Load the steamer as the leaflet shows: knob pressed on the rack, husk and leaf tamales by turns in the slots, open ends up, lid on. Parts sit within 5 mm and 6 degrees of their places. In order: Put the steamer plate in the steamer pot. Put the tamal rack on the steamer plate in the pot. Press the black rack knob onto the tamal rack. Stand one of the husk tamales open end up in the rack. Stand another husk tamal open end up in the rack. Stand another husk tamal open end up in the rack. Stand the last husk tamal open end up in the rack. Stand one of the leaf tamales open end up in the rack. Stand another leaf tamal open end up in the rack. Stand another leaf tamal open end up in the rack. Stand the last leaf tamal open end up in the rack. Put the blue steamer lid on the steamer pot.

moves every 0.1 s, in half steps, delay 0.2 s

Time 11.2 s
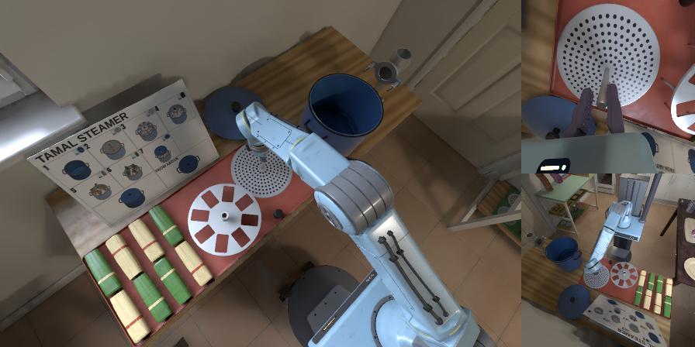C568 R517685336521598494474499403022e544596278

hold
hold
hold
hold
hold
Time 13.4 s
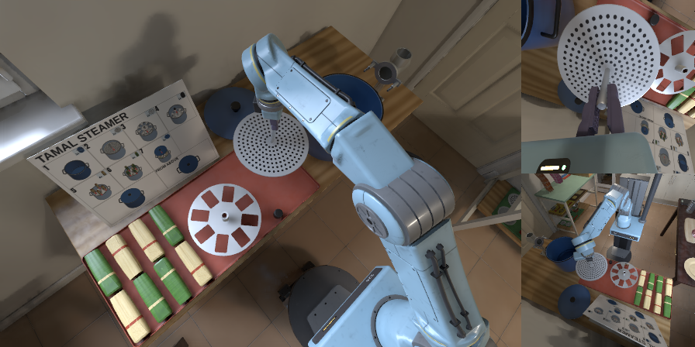C568 R521636339521598494474499403011e554579273

R548458530
R555476532
R562490536
R566496537
R568498538
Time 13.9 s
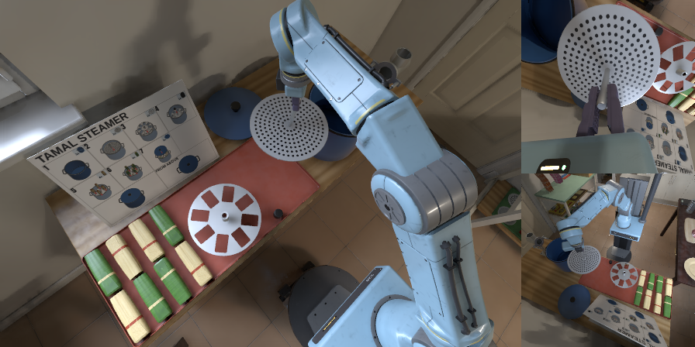C568 R533627346520598494474499403011e559577276

R566498537
R568500538
R566500537
R567498535
R565498535
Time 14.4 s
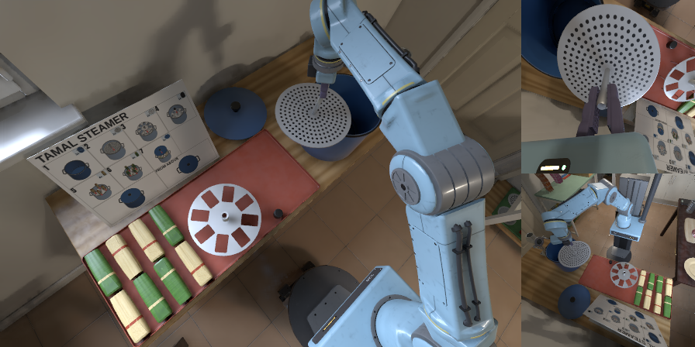C568 R552627357520598494474499403011e568578282

R566498537
R568500538
R564504537
R562508536
R551522533
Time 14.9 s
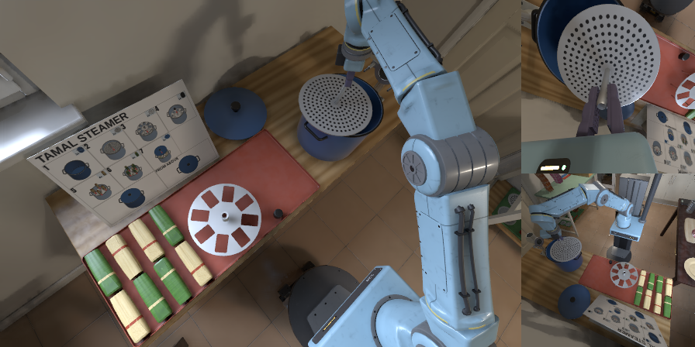C568 R572627368520598494474499403011e578583291

R540532528
R528532520
R516520511
R507510504
hold
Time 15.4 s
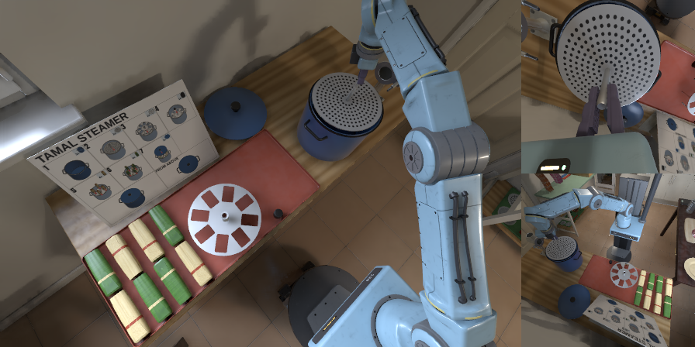C568 R581634374520598494474499403011e583589297

hold
hold
hold
R501500498
R501502498
R501506498
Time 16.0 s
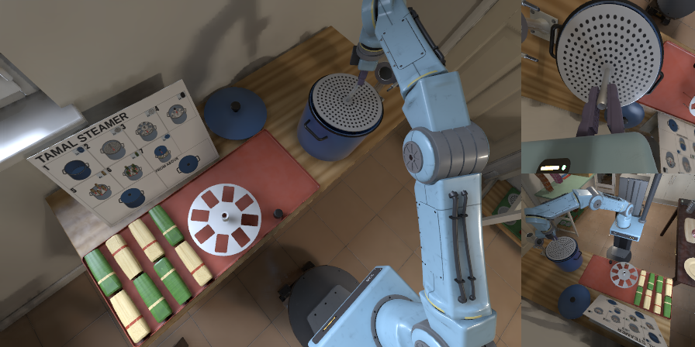C568 R582634375521598494474499403011e584589297

R500508500
R500510500
R500510500
R500510500
R500506500
